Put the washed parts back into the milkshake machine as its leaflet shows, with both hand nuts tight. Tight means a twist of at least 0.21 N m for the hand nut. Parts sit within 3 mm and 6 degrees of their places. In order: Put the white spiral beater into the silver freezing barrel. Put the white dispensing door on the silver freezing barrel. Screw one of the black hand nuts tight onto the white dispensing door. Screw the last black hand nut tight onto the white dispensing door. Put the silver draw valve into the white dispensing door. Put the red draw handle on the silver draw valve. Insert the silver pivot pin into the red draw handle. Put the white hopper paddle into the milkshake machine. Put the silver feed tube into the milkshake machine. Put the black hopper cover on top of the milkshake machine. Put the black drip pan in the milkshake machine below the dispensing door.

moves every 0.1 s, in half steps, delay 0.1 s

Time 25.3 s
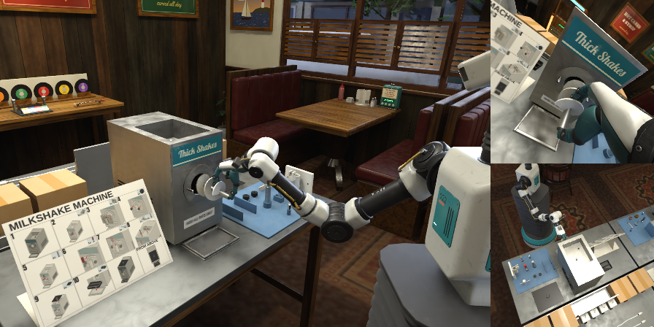C521 R488631525478597509427478564053t518506624i524572625m506576625r490543556l478542551e578639489

hold
R499494502
Rt502540492i498483495
R502494501
hold
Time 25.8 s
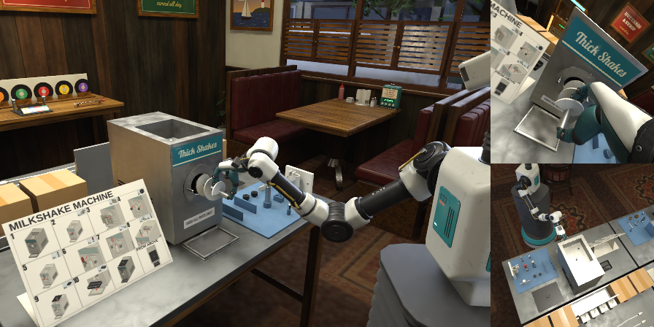C521 R488630525478597509426478564053t519505624i523571625m506576624r490543556l478542551e577638489

R504496501
R504498498
R503498497
R498496496
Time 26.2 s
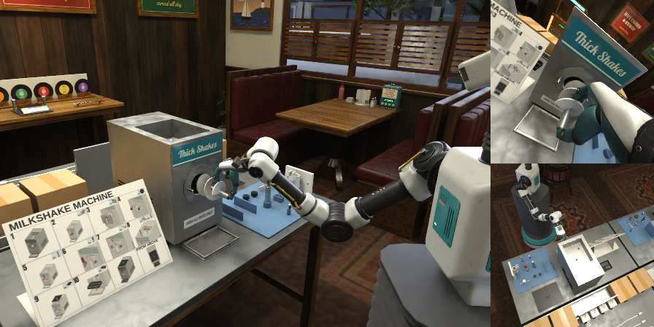C521 R488631525478597509427478564053t520505624i523572625m506576624r490543556l478542551e578639489

hold
R498494499
hold
hold
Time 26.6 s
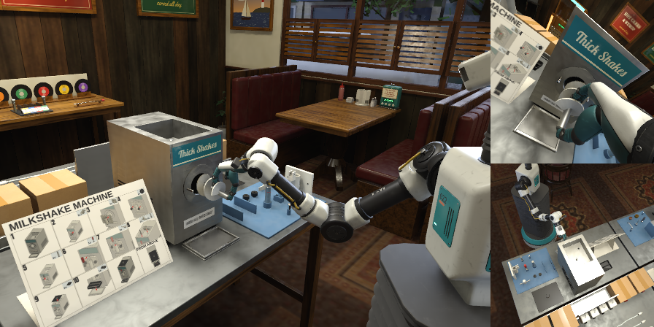C521 R488631525478597509427478564053t521505624i523572625m506576624r490543556l478542551e577638489

hold
R500494500
R499494502t499540493
hold
R499494504
R499494504502498501500
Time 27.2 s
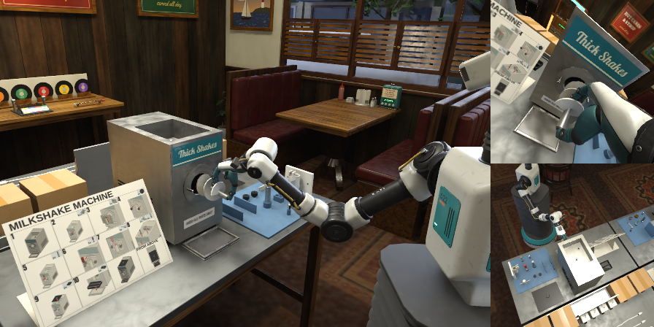C521 R487631525478597509427478564053t521505624i523571625m506575624r490543556l478542551e577638489

R497492503503498503500
R497494503t497541492i499485496m500488496
R497494503503498503500
R498494506
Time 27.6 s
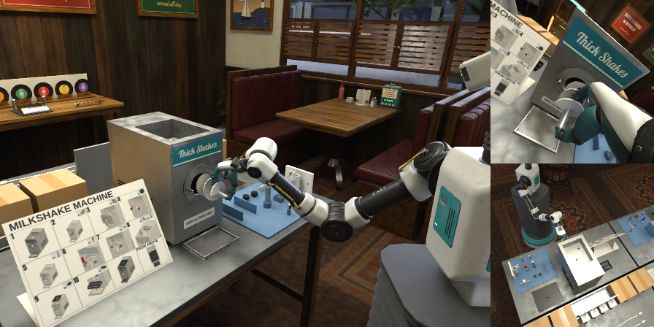C521 R487631525478597509426477563053t522504624i523571625m505574624r490543556l478542551e577638489

R498494506
R496492505t495542492m500489497
R495494506502500501500
R495494506500500500500
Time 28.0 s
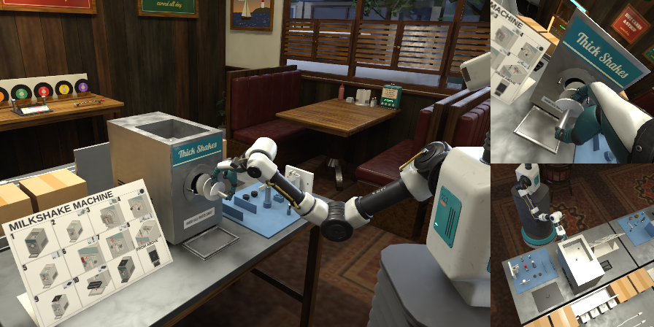C521 R486631525478597509426478563053t522503624i523570625m505573624r490543556l478542551e577638489

R498494506500502500500
R498494506498502499500t494543492
hold
R496496505500502500500
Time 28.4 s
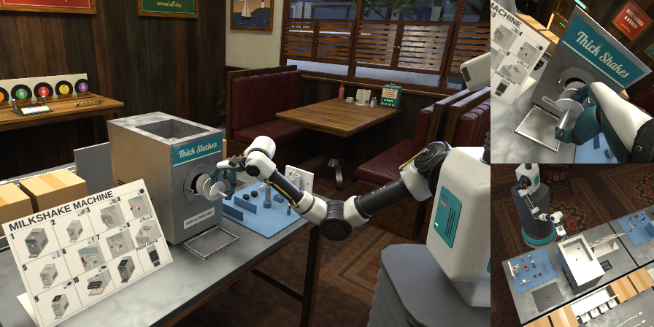C521 R486630525480598507426480565053t521503624i523570625m505573624r490543556l478542551e575636489

R499496504
R500496503502500501500t493543492i499487496m501490497
hold
hold
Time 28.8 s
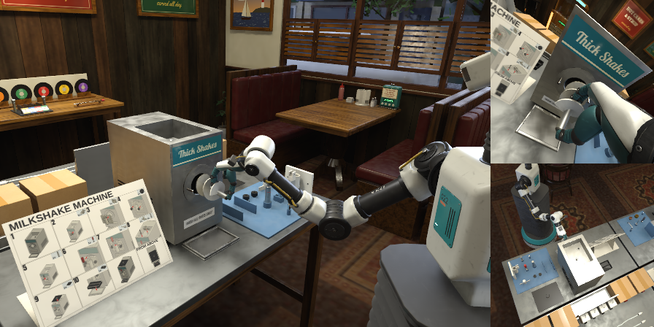C521 R486631525480598507427481566053t520503624i523570625m506574624r490543556l478542551e575636489

R499494504
hold
R500494503
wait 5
R499494502
hold
hold
hold
hold
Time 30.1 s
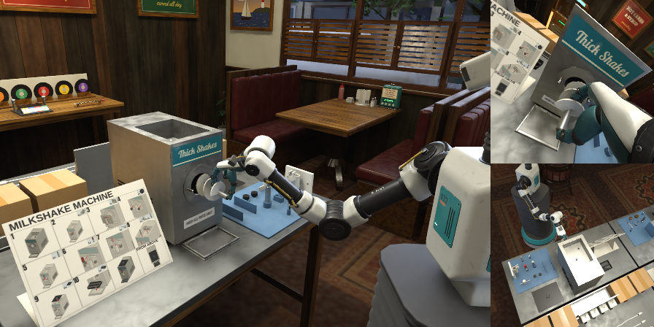C521 R487631525480598507427481566053t519504624i523570625m506574624r490543556l478542551e575637489

R500494500
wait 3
R503494500
hold
hold
R501492496t498542492
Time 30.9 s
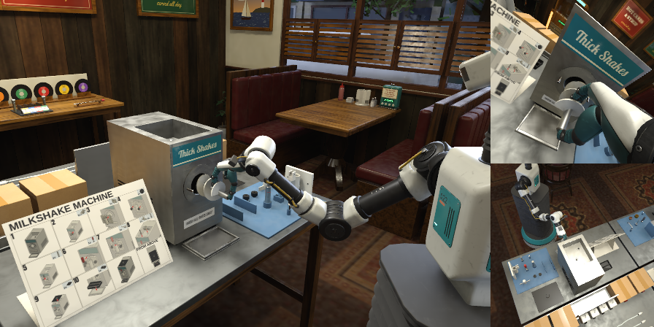C521 R487631525480598507427481566053t518504624i523570625m506575624r490543556l478542551e576637489

R499492494
hold
R502492494i498485496m499487496
R503490497
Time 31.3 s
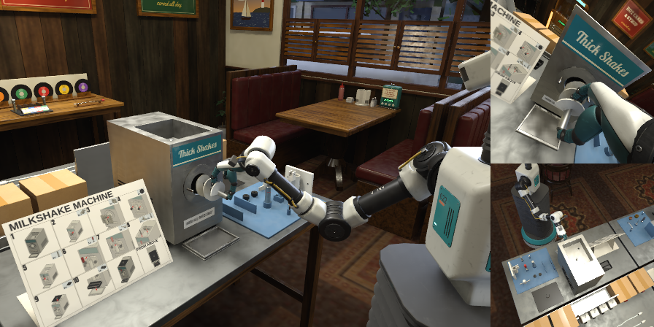C521 R487630525480598507427480566053t518505624i523571625m506576624r490543556l478542551e575637488

R503492500
R500494503t500540493i499484496m500486496
hold
hold
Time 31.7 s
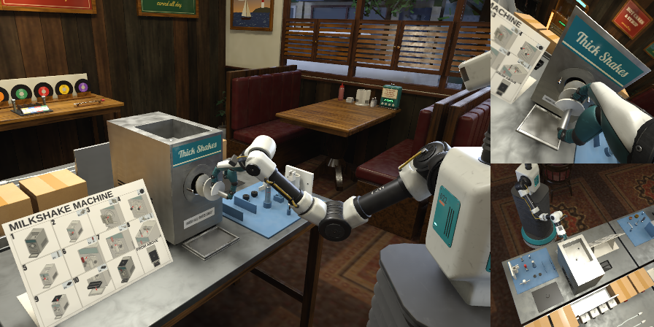C521 R487630525480598507427481565053t517505624i523571625m506576624r490543556l478542551e575637489

R504494501
R507494501
R506494502t501541493
R504496501
R506498499
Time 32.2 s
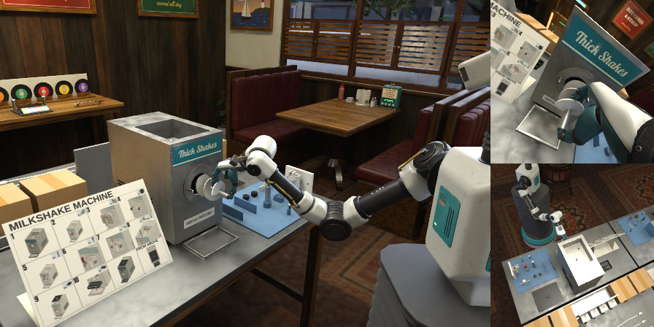C521 R487630525480598507427480565053t517505624i523571625m506576624r490543556l478542551e576637489

R504498498
R503498497
R502498494t502540492
R499496494
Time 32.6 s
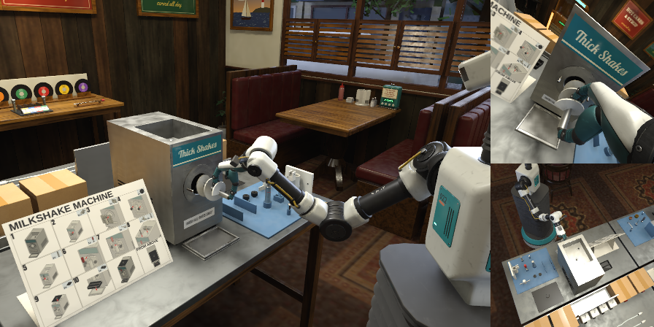C521 R488631525480598507427480565053t517506624i523572625m506576624r490543556l478542551e577638489

hold
R498492499
R500494500
hold
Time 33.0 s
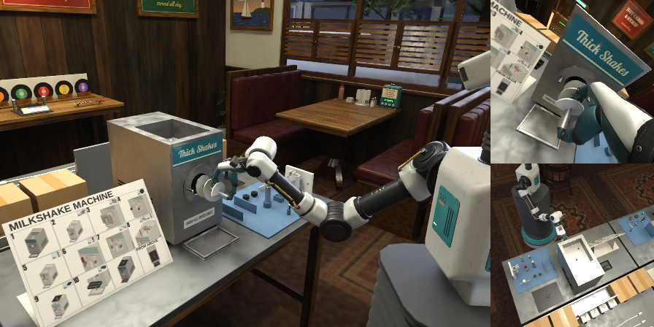C521 R487631525480598507427480565053t518506624i523572625m506577625r490543556l478542551e576637489

R499494502t502539493i498483495m500485495
R500494503
R503494503
R505496504
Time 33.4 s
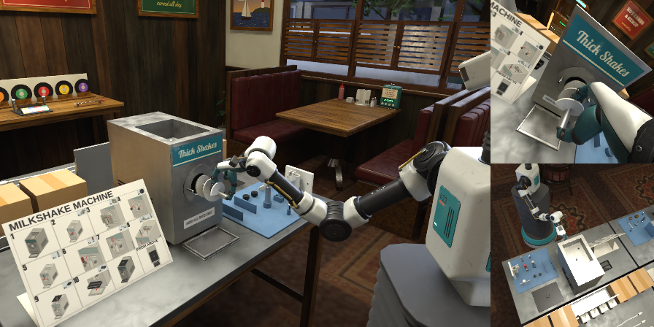C521 R487631525480598507427480565053t520505624i523572625m506576624r490543556l478542551e576637489

hold
R503496497
hold
R501494493
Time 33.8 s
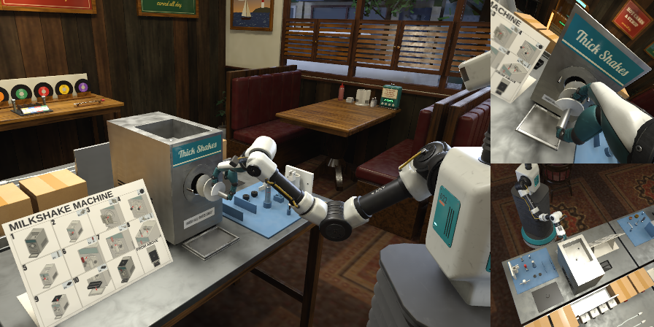C521 R487631525480598507427480565053t520506624i523572625m506576624r490543556l478542551e576637489

R499494492
hold
R500494497
hold
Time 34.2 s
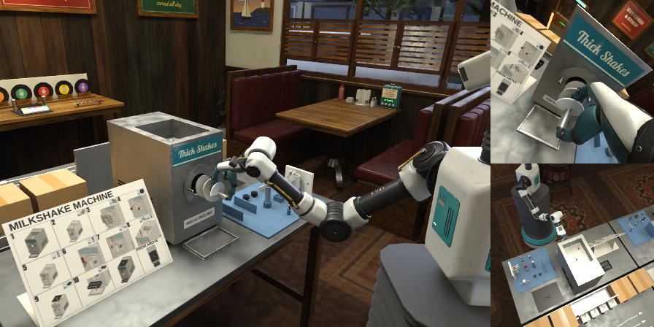C521 R487631524480598507427480565053t520506624i523572625m506576624r490543556l478542551e576637488

R500494500
R500494500
R499494502t499540492
hold
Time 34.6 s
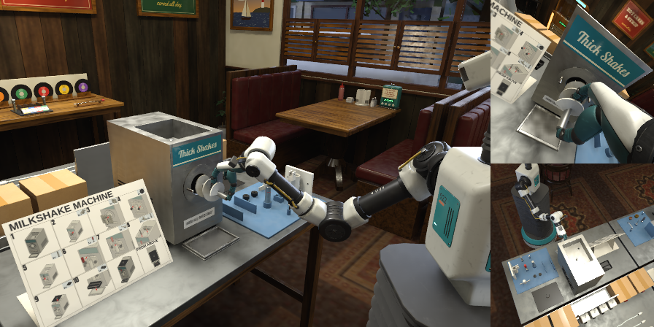C521 R486631524480598507427480565053t520506624i523572625m506576624r490543556l478542551e576637488

hold
R502492504
R503492503
R504490501
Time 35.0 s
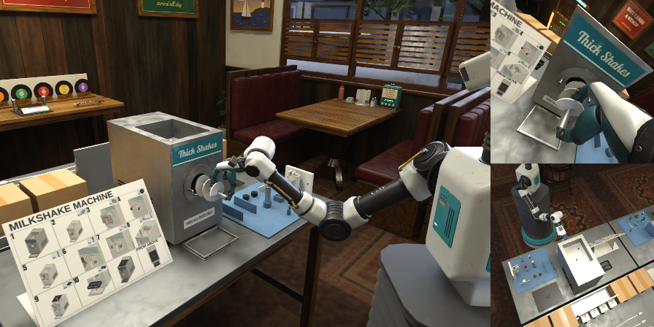C521 R487631525480598507427480565053t520505624i523572625m506576624r490543556l478542551e576637489

hold
R504490498
R504490498
R503490497
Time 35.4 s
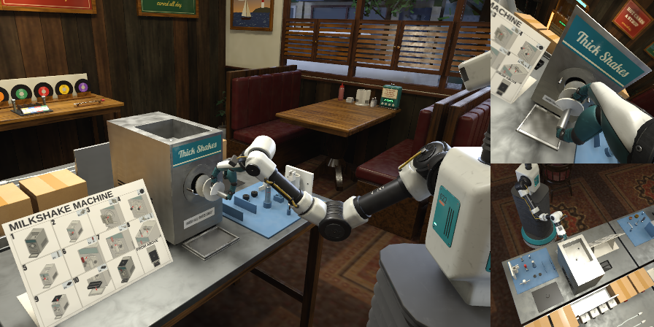C521 R487630525480598507427480565053t520506624i523572625m506576624r490543556l478542551e576637489

R505490497
hold
R504492498
R500494500
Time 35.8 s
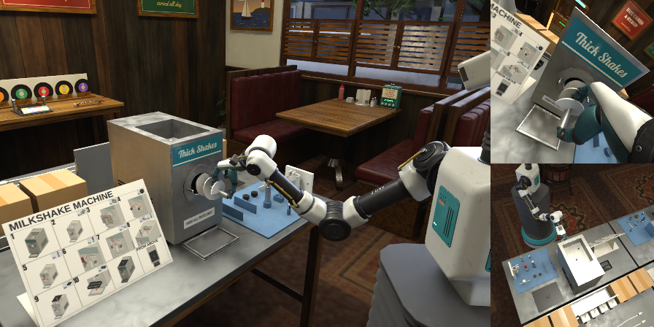C521 R487630525480598507427480565053t519506624i523572625m506576624r490543556l478542551e576637489

R499494502
R499494502
hold
R499498502
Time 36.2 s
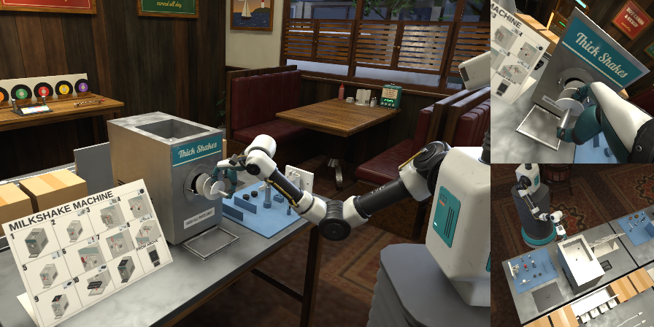C521 R487630525480598507427480565053t519506624i523572625m506576624r490543556l478542551e575637489

R500498500
R504496501
R506496502
R506496502
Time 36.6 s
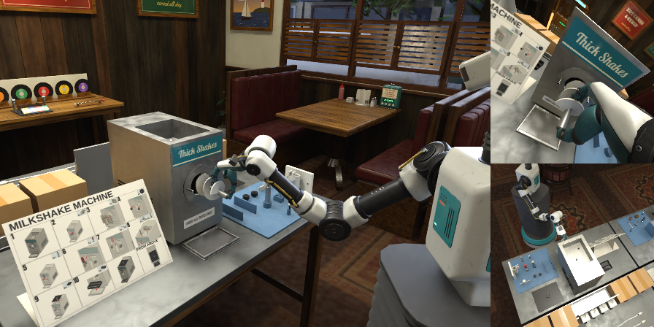C521 R487630525480598507427480565053t520506624i523572625m506576624r490543556l478542551e576637489

R507498501
Rt498540493
R501494498
hold
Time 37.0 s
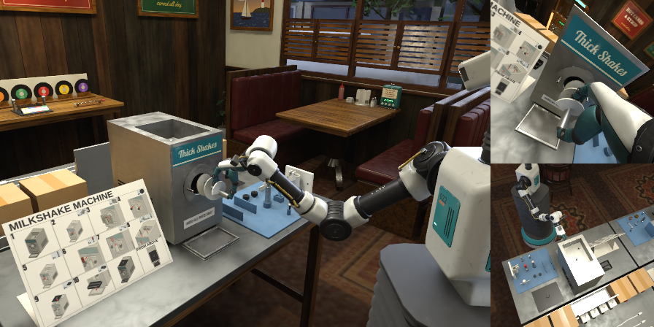C521 R488630525480598507427480565053t519506624i523572625m506576624r490543556l478542551e576637489

R497494497
hold
R498494496
R500492500
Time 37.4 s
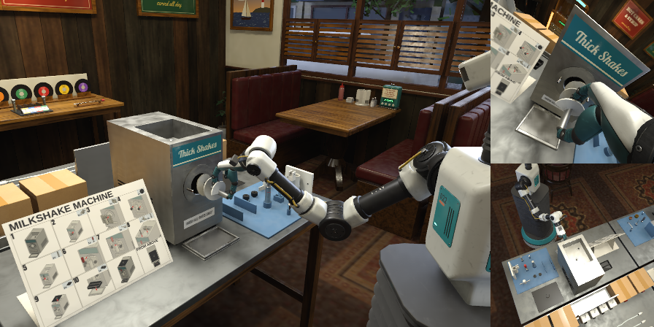C521 R487630525480598507427480565053t519506624i523572625m506576624r490543556l478542551e576637489

hold
R500494500
R500494500
R503494500
R506496499
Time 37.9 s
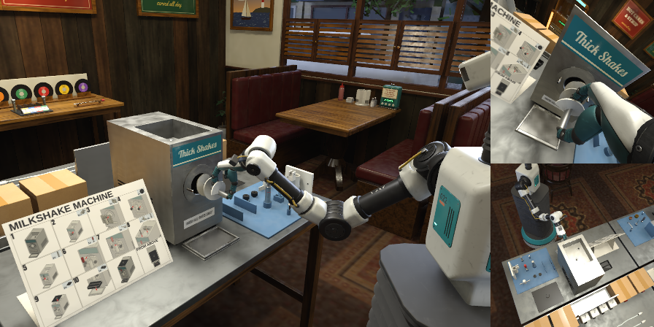C521 R487630525480598507427481565053t519505624i523572625m506576624r490543556l478542551e576637489

hold
R504498498
R503498497
Rt501540493
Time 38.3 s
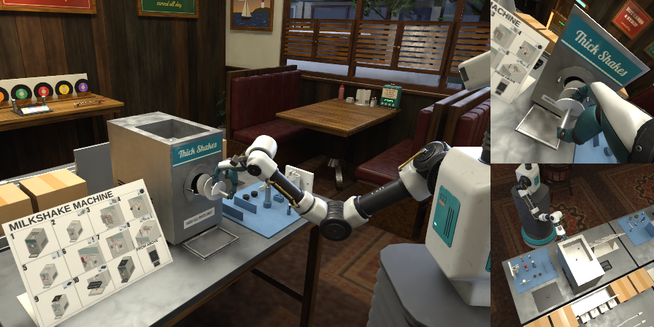C521 R488630525480598507427480565053t518506625i523572625m506576624r490543556l478542551e577637489

R500496497
R498496499
hold
hold
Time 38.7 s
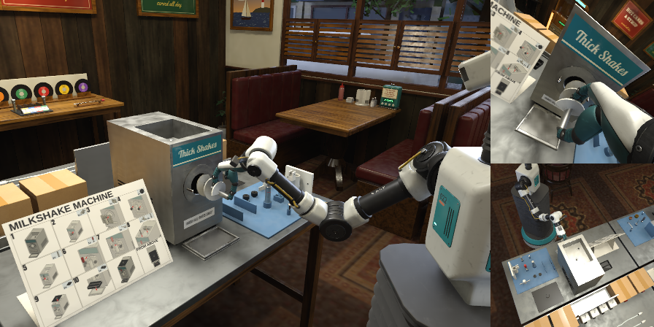C521 R487631525480598507427480565053t519505625i523572625m506576624r490543556l478542551e576637489

R502494501
hold
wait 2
R502496501499498502500
R504496501497494503500
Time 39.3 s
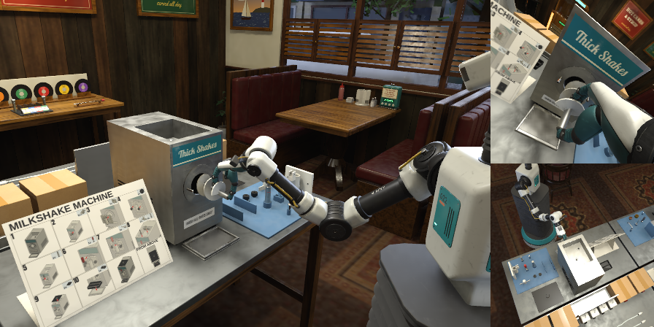C521 R487631525480598507427480565053t519505625i523572625m506576624r490543556l478542551e577637490

R506496502497492507500
R506496502497490507500
R506496502495490509500
R506496499494490508500
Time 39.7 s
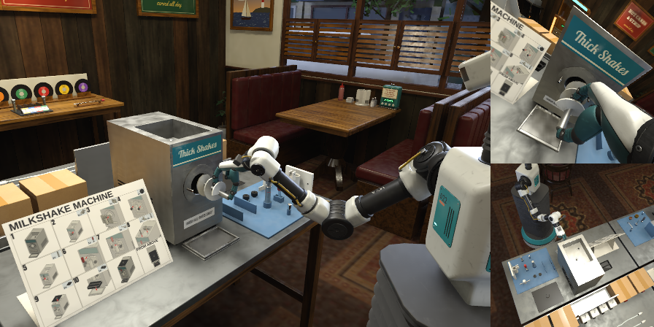C521 R488631526476597503424479562053t520505625i523572625m506575624r490543556l478542551e580638494

R503496503495492506500
R497494503
R495494506t497540492
R492494507m500488497
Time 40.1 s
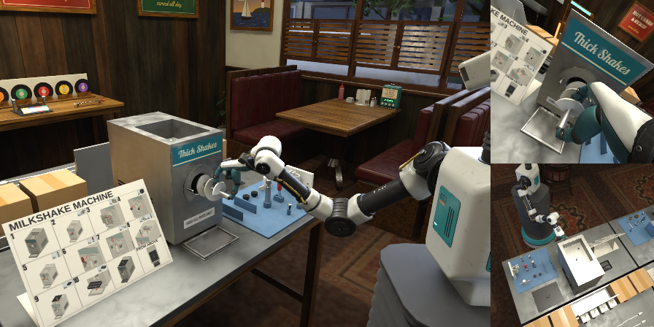C521 R488631526473596499422479559053t522505625i523571625m506574624r490543556l478542551e582638497

R491494511
R489494514
R487494516t495543492i500487496m500491497
R503496500t496544493i499488497
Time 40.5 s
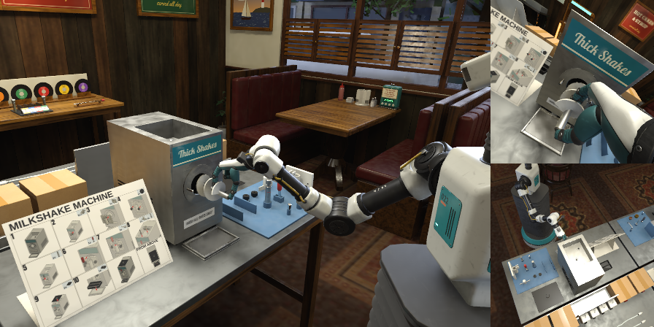C521 R487631526473596498422480559053t524502624i523568624m506571623r490543556l478542551e581637497

hold
hold
Rt497542492i499486496m500489497
hold
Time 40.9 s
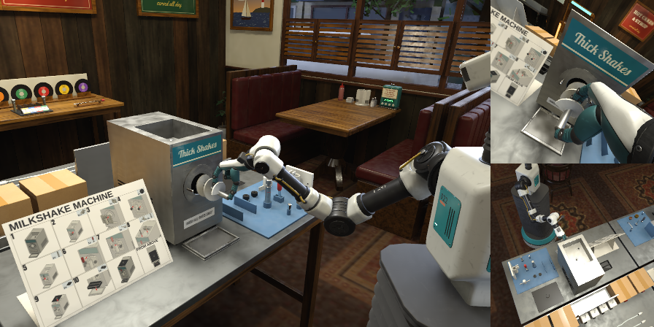C521 R487631526473596498422480559053t523504624i523570625m506573623r490543556l478542551e582638497

hold
R500494503
hold
R502494501
R503496500
hold
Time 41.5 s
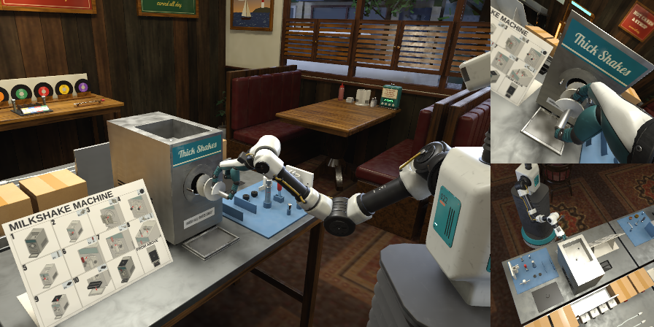C521 R488631526473596499422479559053t523504624i523570625m506573624r490543556l478542551e582638497

R503498497
R501496496
R501494496t498541493i499484496
R504490495
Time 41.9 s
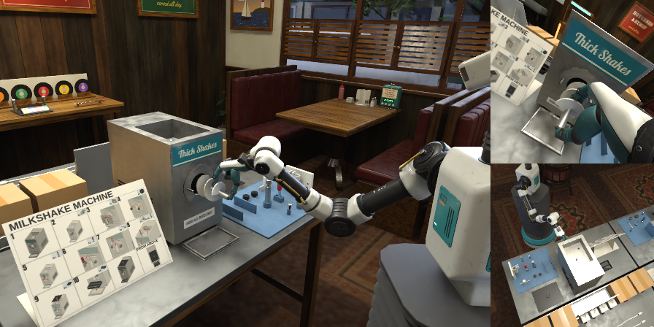C521 R488631526473596499422479559053t523505624i523571625m506574624r490543556l478542551e582638496

R503490497
R500492497
Rt499539493i498482495m500486496
hold
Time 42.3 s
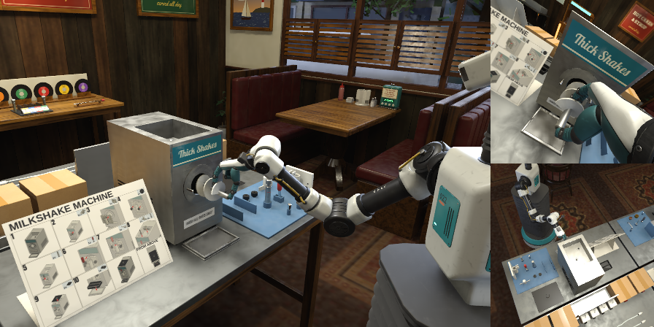C521 R488630525473596499422479559053t523506625i523572625m506575624r490543556l478542551e581638496

R500494500
R502494501
hold
R502496501
hold
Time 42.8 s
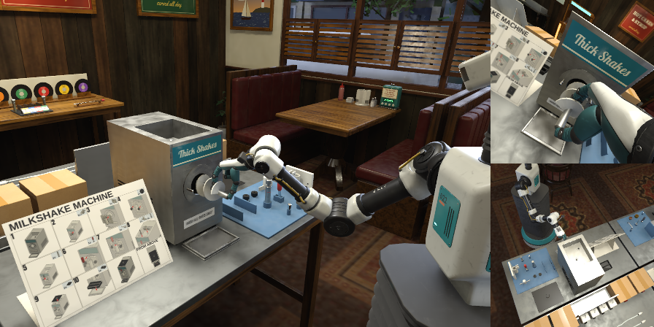C521 R487630525473596499422479559052t524505624i523572625m506574624r490543556l478542551e581638496

R500496503
R503496503
hold
R506496502
hold
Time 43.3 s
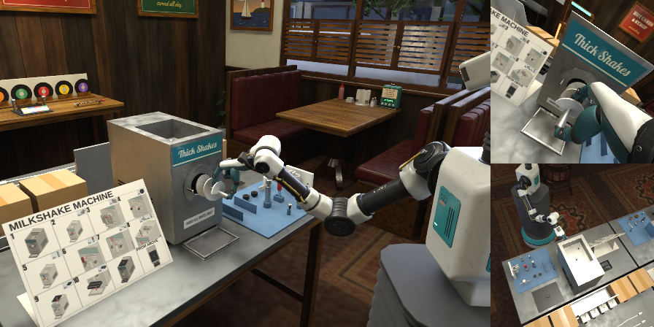C521 R488631526473596499422479559052t524505624i523571625m506574624r490543556l478542551e582638497

R507498501
R504498498
R503498497
R503496493
